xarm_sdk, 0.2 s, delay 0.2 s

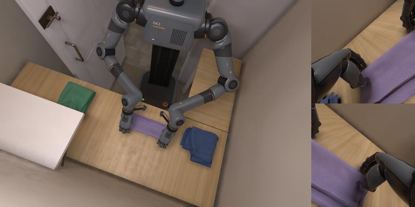R 554 -118 827, -2 5 -100, 99 -12 -3, 37, tips 17 20 124, 26 74 125, 6 74 125, -15 74 121. L 584 101 825, -3 -3 -100, -98 22 3, 37, tips 17 -20 124, 26 -73 125, 6 -74 125, -15 -74 121. Base. Camera 749 6 1887, -34 1 -94, -21 97 8
right.set_servo_cartesian([554.4, -117.8, 827.2, -178.5, -2.4, 83.1])
right.set_gripper_position(331)
right.move_thumb(16.6, 19.9, 123.8)
right.move_index(26.0, 73.7, 124.9)
right.move_middle(5.6, 73.8, 124.8)
right.move_ring(-15.0, 74.1, 121.0)
left.set_servo_cartesian([583.6, 100.9, 825.5, 178.5, -1.9, -102.6])
left.set_gripper_position(332)
left.move_thumb(16.6, -19.7, 123.7)
left.move_index(25.9, -73.5, 125.0)
left.move_middle(5.6, -73.9, 124.9)
left.move_ring(-15.0, -74.4, 120.9)
base.move(0.0, 0.0, 0.0)

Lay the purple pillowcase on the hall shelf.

right.set_servo_cartesian([554.9, -117.7, 816.6, -178.6, -2.5, 83.1])
right.set_gripper_position(329)
right.move_thumb(16.6, 19.6, 123.8)
right.move_index(25.9, 73.8, 124.8)
right.move_middle(5.6, 73.9, 124.8)
right.move_ring(-14.9, 74.2, 121.0)
left.set_servo_cartesian([582.8, 101.2, 815.7, 178.5, -1.9, -102.6])
left.set_gripper_position(335)
left.move_thumb(16.7, -19.4, 123.7)
left.move_index(25.8, -73.6, 125.0)
left.move_middle(5.6, -74.0, 124.9)
left.move_ring(-15.0, -74.5, 120.8)
